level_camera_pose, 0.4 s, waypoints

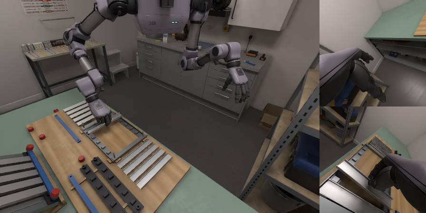R -278 576 624, 0 100 0, 76 0 -65, 0, tips 15 40 124, 21 53 125, 5 52 126, -12 42 56, -28 40 51. L 378 421 680, 0 100 0, -32 0 95, 96, tips 15 12 123, 26 -105 124, 5 -106 125, -16 -106 122, -40 -102 103. Base. Camera 634, 1 60 80, 100 -2 0
R430644406500600500576500435000t500500500i500500500m500500500r500500500l500500500 L594605420500600500468500595096t500500500i500500500m500500500r500500500l500500500 B500500500

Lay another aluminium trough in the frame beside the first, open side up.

R430646406498600499578500437000t501508497i500496498m500497498
